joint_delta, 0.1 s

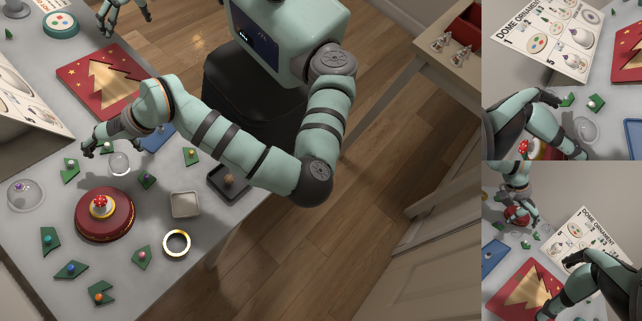R joints 132 72 -66 132 -129 117 -129, 459 -111 198, 0 0 -100, 100 0 0, 81, tips 13 -10 103, 18 89 104, 3 90 105. L joints 103 59 -63 105 94 -82 66, 614 71 78, 0 0 -100, -87 50 0, 81, tips 13 10 103, 18 -87 105, 4 -87 105. Torso joints 78. Base. Camera 754 443 725, -45 -26 -85, -74 64 20

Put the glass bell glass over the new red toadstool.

L498500500502497501501500t500498501i500501500m500501500 B500500500
